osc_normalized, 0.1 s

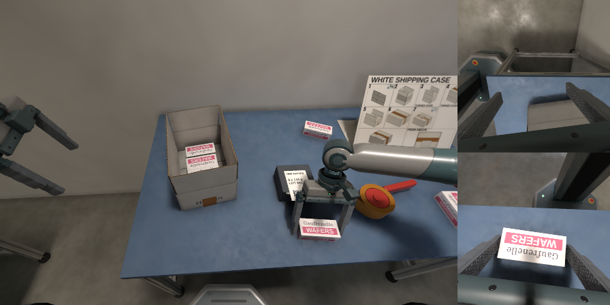R 357 -278 809, -43 2 -90, 6 100 0, 128. L 428 408 1047, 5 -20 -98, 97 22 0, 128. Base. Head 0 50. Camera 131 1 1455, 64 0 -77, 0 -100 0

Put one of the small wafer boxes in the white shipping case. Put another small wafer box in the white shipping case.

[0.000, 0.000, 0.000, 0.000, 0.000, 0.000, -1.00, 0.000, 0.000, 0.000, 0.000, 0.000, 0.000, -1.00, 0.000, 0.000, 0.000, 0.000, 0.000]
